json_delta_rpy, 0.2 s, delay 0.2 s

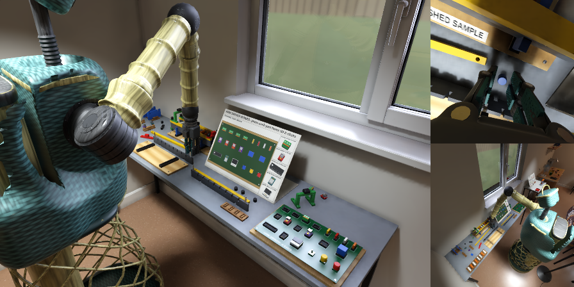R 643 118 759, -1 0 -100, 9 -100 0, 30. Base. Camera -218 -926 1515, 62 63 -47, 71 -71 -1

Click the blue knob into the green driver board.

{"arm": {"position": {"x": -0.4, "y": 0.3, "z": -0.2}}}
